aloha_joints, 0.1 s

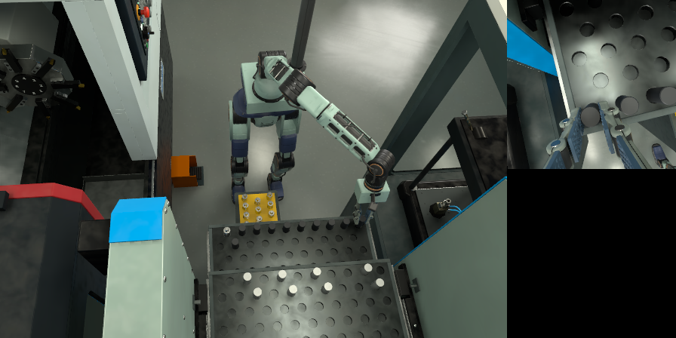R joints 1 50 46 68 -46 66 49, 663 232 332, 26 -2 -97, -5 -100 0, 24. Torso joints 457. Base. Camera 1144 -276 1723, -46 10 -88, 13 99 4
[0.024, 0.865, 0.808, 1.181, -0.807, 1.149, 0.852, 0.17, 0.457, 0.000, 0.000, 0.000]

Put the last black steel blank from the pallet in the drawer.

[0.028, 0.860, 0.808, 1.191, -0.807, 1.145, 0.855, 0.10, 0.457, 0.000, 0.000, 0.000]
